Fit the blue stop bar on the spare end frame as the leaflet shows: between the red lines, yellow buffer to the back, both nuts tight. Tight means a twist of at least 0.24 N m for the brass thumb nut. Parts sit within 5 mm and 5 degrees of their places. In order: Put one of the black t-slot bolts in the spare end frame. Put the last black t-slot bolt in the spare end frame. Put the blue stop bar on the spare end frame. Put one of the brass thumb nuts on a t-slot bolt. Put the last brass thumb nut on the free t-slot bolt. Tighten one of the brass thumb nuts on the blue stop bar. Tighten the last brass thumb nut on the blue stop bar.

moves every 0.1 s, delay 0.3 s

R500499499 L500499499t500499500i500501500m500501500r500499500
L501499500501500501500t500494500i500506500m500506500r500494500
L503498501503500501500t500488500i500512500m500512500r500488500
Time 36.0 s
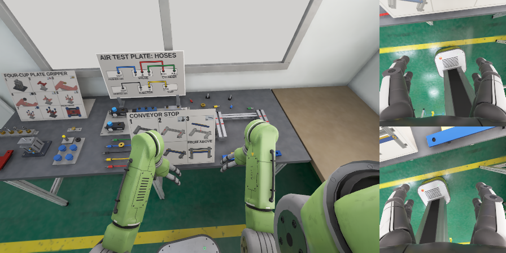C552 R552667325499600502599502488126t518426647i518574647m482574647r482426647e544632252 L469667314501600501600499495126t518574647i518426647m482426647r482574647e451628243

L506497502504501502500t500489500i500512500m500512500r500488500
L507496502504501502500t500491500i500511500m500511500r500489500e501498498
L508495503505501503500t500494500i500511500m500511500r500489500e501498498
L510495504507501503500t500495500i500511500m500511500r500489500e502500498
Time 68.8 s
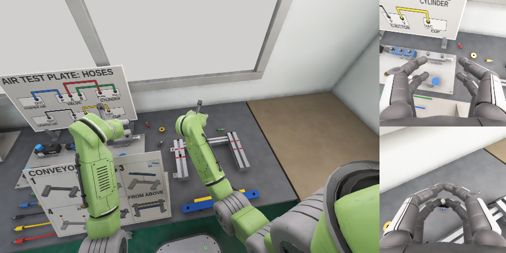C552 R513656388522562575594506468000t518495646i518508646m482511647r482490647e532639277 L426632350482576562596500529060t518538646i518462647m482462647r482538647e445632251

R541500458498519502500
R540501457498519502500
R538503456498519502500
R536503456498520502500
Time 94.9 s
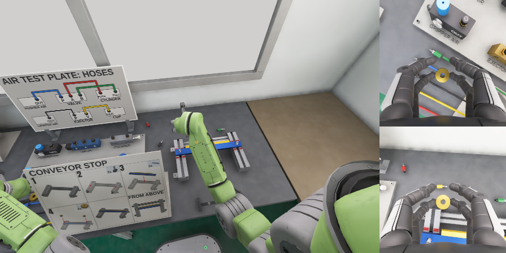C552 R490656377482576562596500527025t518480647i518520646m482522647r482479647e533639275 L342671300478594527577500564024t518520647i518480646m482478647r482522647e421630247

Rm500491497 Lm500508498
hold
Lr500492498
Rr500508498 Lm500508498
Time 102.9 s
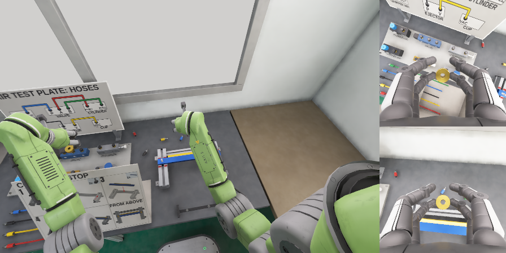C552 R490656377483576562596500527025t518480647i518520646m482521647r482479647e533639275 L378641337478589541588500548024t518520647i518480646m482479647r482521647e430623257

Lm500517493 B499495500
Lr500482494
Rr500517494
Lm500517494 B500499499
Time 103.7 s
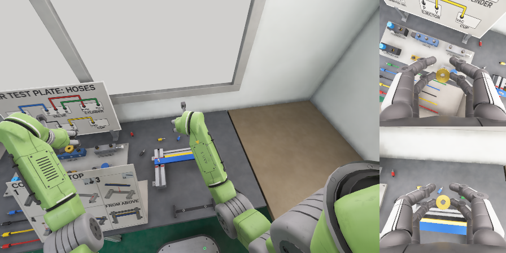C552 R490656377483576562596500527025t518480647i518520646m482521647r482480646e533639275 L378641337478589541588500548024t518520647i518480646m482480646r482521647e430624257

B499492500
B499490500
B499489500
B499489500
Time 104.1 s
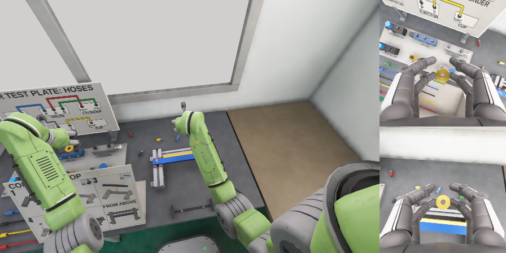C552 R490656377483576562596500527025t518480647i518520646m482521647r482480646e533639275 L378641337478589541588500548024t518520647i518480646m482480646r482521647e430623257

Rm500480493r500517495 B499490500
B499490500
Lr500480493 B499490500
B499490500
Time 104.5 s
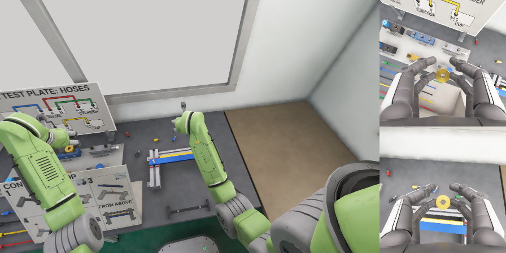C552 R490656377483576562596500527025t518480647i518520646m482521647r482479646e533639275 L378641337478589541588500548024t518520647i518480646m482480646r482521647e430624257

Rm500481492r500518494 B499492500
L501499499 B499493500
B499494500
hold
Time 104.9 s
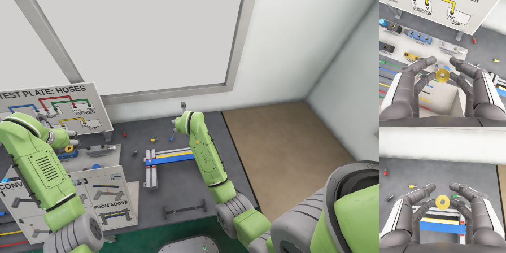C552 R490656377483576562596500527025t518480647i518520646m482520647r482478647e533639275 L378641337478589541588500548024t518520647i518480646m482479646r482521647e430623257

Rr500519493 Lr500480492 B500498500
Rm500482493 Lm500517495
B500498500
B500497500
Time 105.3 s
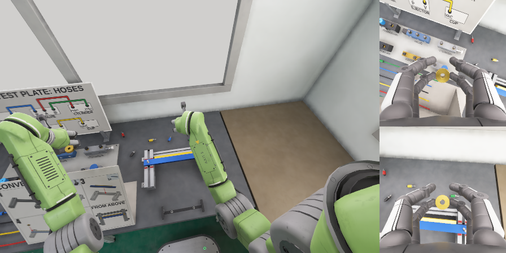C552 R490656377482576562596500527025t518480647i518520646m482520646r482478647e533639275 L377641337478589541588500548024t518520647i518480646m482479646r482521647e430624257

Rr500520493 B499495500
Lm500519494 B499494500
Lr500481493 B499493500
Rr500520492 Lm500519493 B499491500
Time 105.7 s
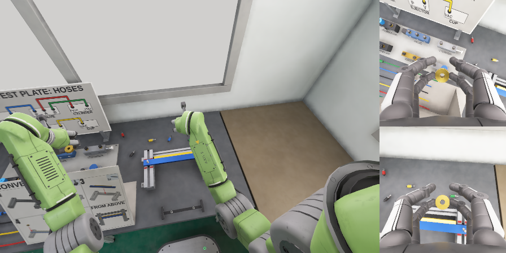C552 R490656377483576562596500527025t518480647i518520646m482520646r482478647e534639275 L378641337478589541588500548024t518520647i518480646m482478647r482520646e431623257

B499490500
Rm500482493 B499490500
Rr500520492 Lm500520493r500481494 B499490499
B499489499
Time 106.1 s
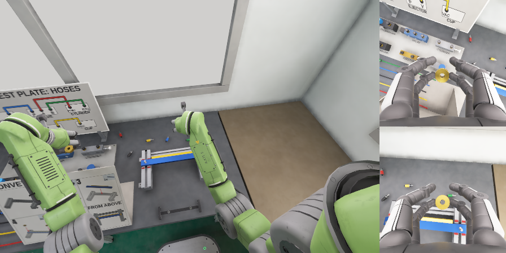C552 R490656377483576562596500527025t518480647i518520646m482520646r482479647e533639275 L378641337478589541588500548024t518520647i518480646m482478647r482520646e430624257

B499489500
Lm500520492 B499490500
B499491500
Rr500520493 B499492500
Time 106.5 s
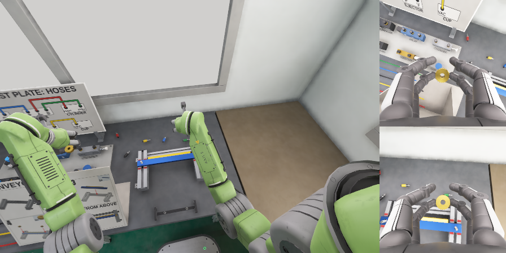C552 R490656377483576562596500527025t518480647i518520646m482521646r482479646e533639275 L378641337478589541588500548024t518520647i518480646m482479647r482520647e430623257

B499493500
B499494500
B500495500
Lr500480492
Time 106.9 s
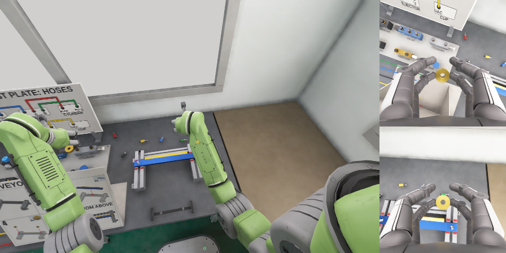C552 R490656377483576562596500527025t518480647i518520646m482521646r482479646e533639275 L378641337478589541588500548024t518520647i518480646m482479647r482521647e430624257

Rm500481493
B500498500
B499496500
B499494500
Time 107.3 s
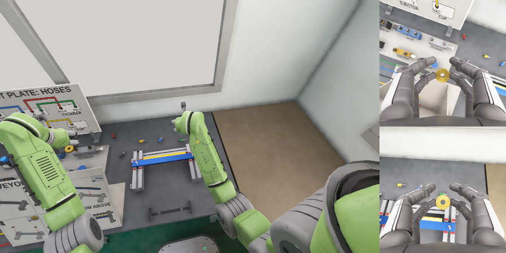C552 R490656377482576562596500527025t518480647i518520646m482521646r482479646e533639275 L377641337478589541588500548024t518520647i518480646m482479647r482521647e430624257

Lm500520492 B499493500
Rm500480493 B499491500
B499490500
B499490500
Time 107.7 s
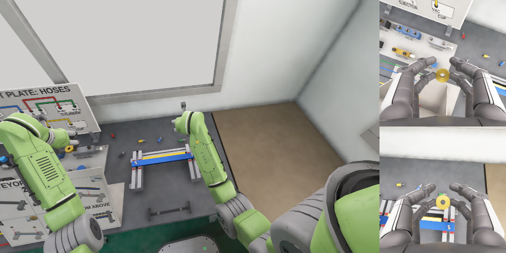C552 R490656377483576562596500527025t518480647i518520646m482521646r482479646e534639275 L378641337478589541588500548024t518520647i518480646m482479647r482521647e431624257

B499491500
B499492500
B499493500
B500495500
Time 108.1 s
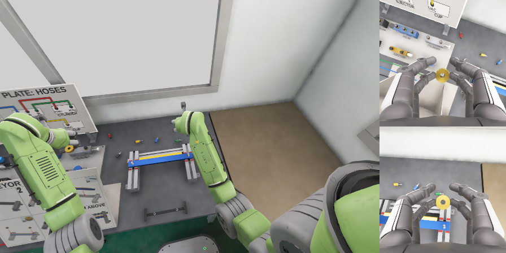C552 R490656377483576562596500527025t518480647i518520646m482521647r482479646e533639275 L378641337478589541588500548024t518520647i518480646m482479647r482521647e429623257

Lr500480491
hold
hold
hold
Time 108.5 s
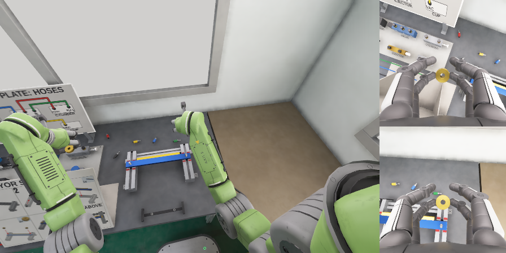C552 R490656377482576562596500527025t518480647i518520646m482521647r482479646e533639275 L377640337478589541588500548024t518520647i518480646m482479647r482521647e430624257

Rm500479493 Lr500480492
hold
hold
hold
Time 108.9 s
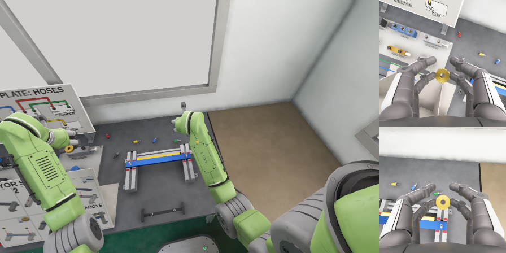C552 R490656377483576562596500527025t518480647i518520646m482521647r482479646e534639275 L378641337478589541588500548024t518520647i518480646m482479647r482521646e431623257

Rm500479492
hold
Rr500520494
R501501497 L503501499
R502506493 L508505500r500479493
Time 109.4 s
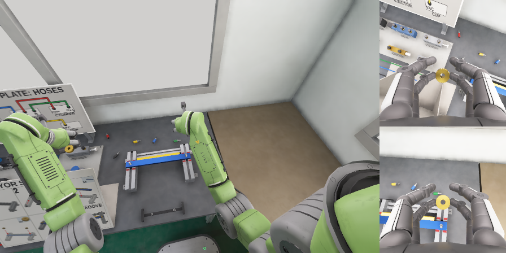C552 R490656377483576562596500527025t518480647i518520646m482521647r482479646e533639275 L378641337478589541588500548024t518520647i518480646m482479647r482521646e430623257

R503513487500501500500 L515511501499500499500
R504519481501502500500r500520493 L522517502m500520491
R504525476501502500500m500479491r500520492 L528522504498499498500
R505530472500502500500 L533527505498499498500m500520492
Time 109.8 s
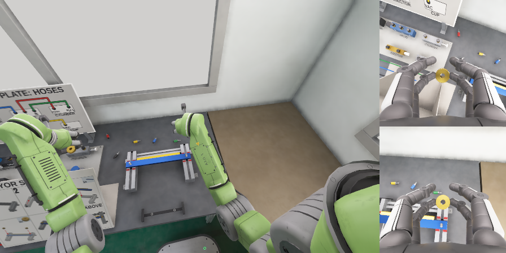C552 R491658375483576562596500527025t518480647i518520646m482521647r482479647e534640274 L379642338478589541588500548024t518520647i518480646m482479647r482521646e431624257

R505533471 L537530505498499498500
R505530472500501500500 L538532505497500498500
R504525476500501501500 L537531505497500498500
R503519482 L536531505r500478492
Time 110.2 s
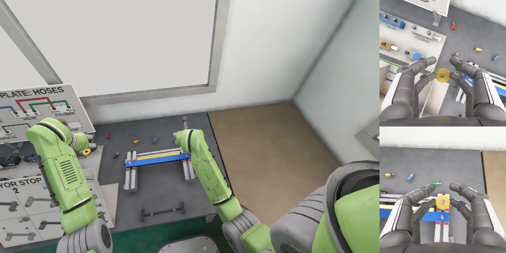C552 R492670364485576563597500524025t518480647i518520646m482521647r482479647e540644261 L393654340480591537587499549024t518520647i518480646m482480646r482521647e437629254

R502513488 L534529505498501499500
R502506494r500521491 L533528505498501499500m500520493
L532526505498501499500
L529524504498501499500
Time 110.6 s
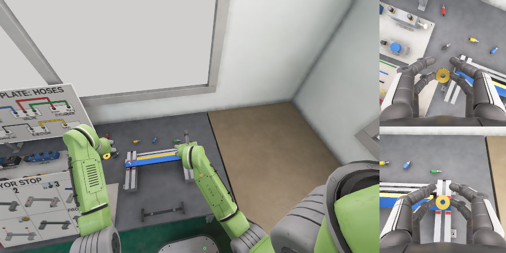C552 R493678357485576563597500523025t518480647i518520646m482521646r482479647e543645254 L406666342481592534587500549024t518520647i518480646m482480646r482521647e441632252

L525520503498501499500m500520493r500478491
L519515502
R500499499 L513510501
L507504500m500520493
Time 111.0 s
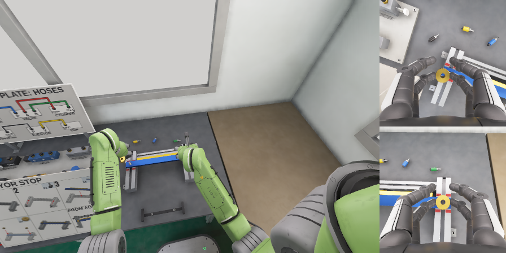C552 R493680356485576563597501523025t518480647i518520646m482521647r482479646e544645253 L418677345482593531588501548024t518520647i518480646m482479646r482521647e444635251

hold
Rm500478492
hold
hold
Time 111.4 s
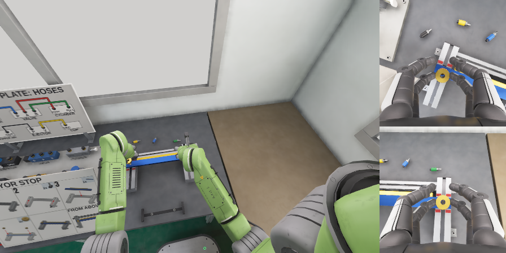C552 R493680356485576563597501523025t518480647i518520646m482521647r482479646e544645253 L423681345483594530588501547024t518520647i518480646m482479646r482521646e445636251

R500501500 L500501499500501500500
R500502500500501500500m500478491 L500502499
R500503499 L500503499
R500504499 L500503499m500521493
R500504499r500520492 L500504498
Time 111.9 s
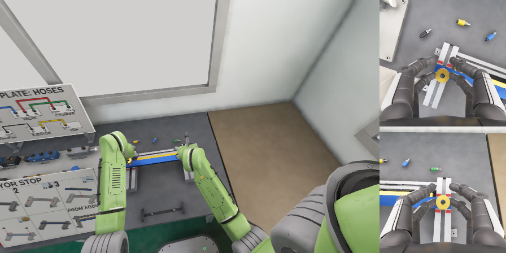C552 R493680356485576563597500523025t518480647i518520646m482521647r482480646e544645253 L423681345483594531588500547024t518520647i518480646m482479646r482521646e445636251

R501504499 L501504499r500478492
R501506498 L501505499m500521493
R501507499 L501506499
R500505499 L500505498
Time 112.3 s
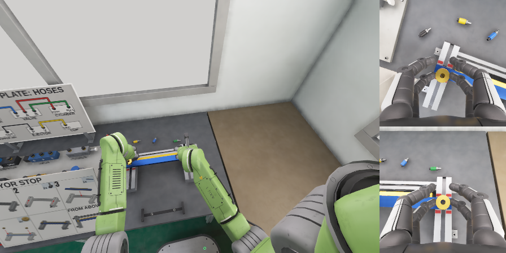C552 R493682357485576563598501522025t518480647i518520646m482521647r482479646e544646253 L423683345483594531588500547024t518520647i518480646m482479647r482521646e445636251

Lm500522493
Rm500478491
Lm500522492
hold
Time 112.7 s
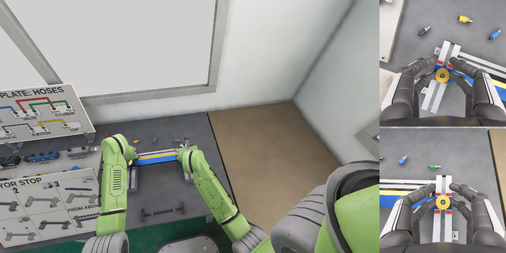C552 R493684357485576563598500522025t518480647i518520646m482521646r482479646e544646253 L423685345483594531588500547024t518520647i518480646m482479647r482520647e445637250

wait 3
Lm500522491
R499500499
Rm500477491
hold
hold
Rt500494500i500506500m500483493r500514494 Lt500506500i500495500m500516492r500484493
R500499499t500490500i500510500m500488494r500509495 Lt500510500i500490500m500511493r500489494
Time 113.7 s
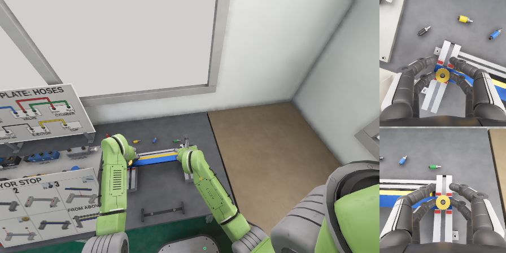C552 R493684357485576563598500522025t518480647i518520646m482521646r482479646e544646253 L423685345483594531588501547024t518520647i518480646m482479647r482521647e445637250

Rt500492500m500490494r500507495 Lm500509494r500491494
R500499499500500500500i500505500m500491495r500506496 Lm500507495r500492495
Rm500493496r500505497 Li500498500m500506497r500494496
Rm500495497r500504498 Lm500504498r500495498
Rm500496498r500502499 Lm500503499r500497499
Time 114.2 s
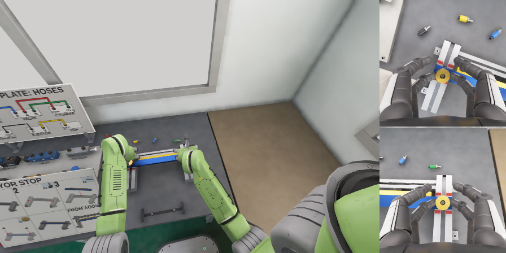C552 R493684356485576563598500522042t518471647i518529647m482521645r482478645e544646253 L423685345483594530588500547042t518529647i518471646m482479644r482522645e445637250

Rm500498499r500501500 L501497499m500502500r500498500
R500498499499500500500m500499500r500499500 L501498499499500499500m500500501r500499500
R500499498496500499500m500500501r500498501 L501499498497500498500m500499501r500501500
R501500498492500498500m500502501r500497501 L501501498494500497500m500498501r500502501
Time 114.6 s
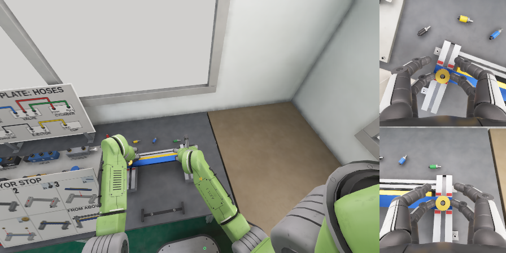C552 R493684356485576563597500522043t518470647i518530647m482522644r482478644e544646253 L423685345483594531588500547044t518530647i518470646m482478644r482522644e445637250

R501502499489500497500m500503502r500496502 L501502497492500496500m500497501r500503501
R501502499486500497500m500504502r500495502 L501503497490500495500m500495501r500505502
R500502499484500496500m500505501r500496501 L501503496488500494500m500495501r500506501
R500502499482500495500m500504501 L502502497488500493500m500496501
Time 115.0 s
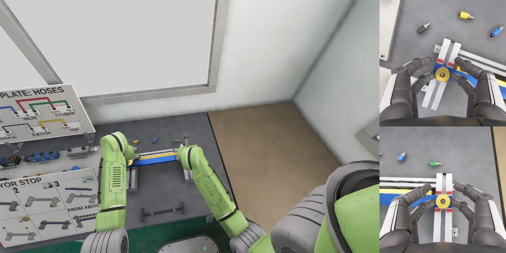C551 R493684356487581557597500522043t518470647i518530647m482524645r482475645e543646255 L423685345486596525589500547044t518530647i518470646m482476645r482524645e445636253

R500501499481500495500m500503500r500498500 L502501497489500493500
R501501498481500496500 L502501497490500495500
R501502498482500496500 L501501497493500497500
R501502498483500496500 L501501497496493498500
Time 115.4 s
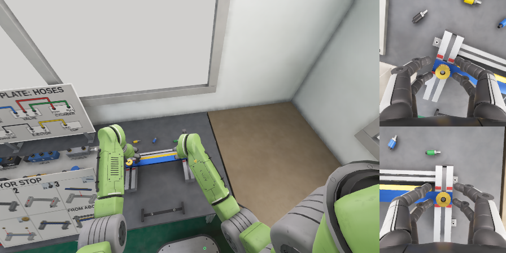C552 R493686355492593537597499522043t518470647i518530647m482529647r482471646e537643265 L424687343495599510589500546044t518530647i518470646m482471646r482529646e443633260

R501501499485500496500 L500500498498479498500
R501500499487500497500 L501499499499465499500
R500500499490500498500 L501499499500454500500
R501500499494495498500 L501499499500449500500
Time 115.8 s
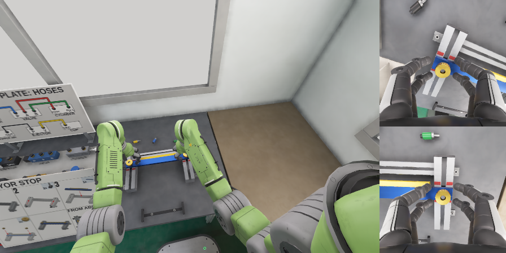C552 R494687354498599511597499523043t518470647i518530647m482530646r482470646e530637279 L424688342500600500582500557044t518530647i518470646m482471647r482530646e441630266

R501500499497484499500 L500499499500447500500
R501500499499475500500 L500499499500446500500
R500499499500472500500 L501500499500446500500
R500499499500478500500 L501499499500446500500
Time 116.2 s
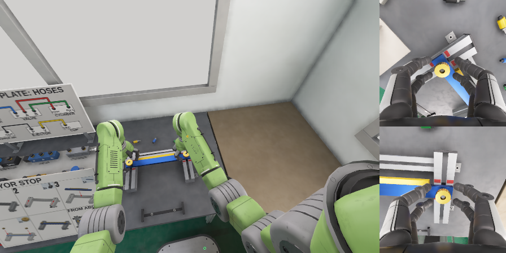C552 R494688353501600500595499532043t518470647i518530647m482530646r482470646e528634284 L425688342500600500526500596044t518530647i518470646m482471647r482530646e441632266

R500499499500488500500 L501499499500446500500
R501500499 L500499499500446500500
L500499500500446500500
L500500499500446500500
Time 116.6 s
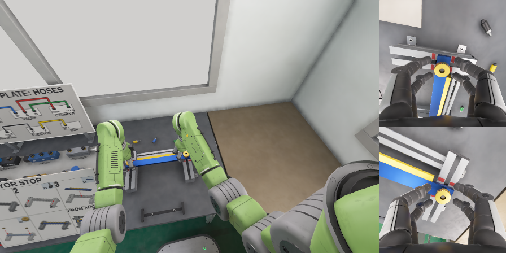C552 R494688354500600500581500559043t518470647i518530647m482530646r482470646e528633285 L425688342500600500452500588044t518530647i518470646m482470647r482530646e441634266

L501500499500447500500
L501499499500447500500
L501499499500446500500
L500499499500446500500
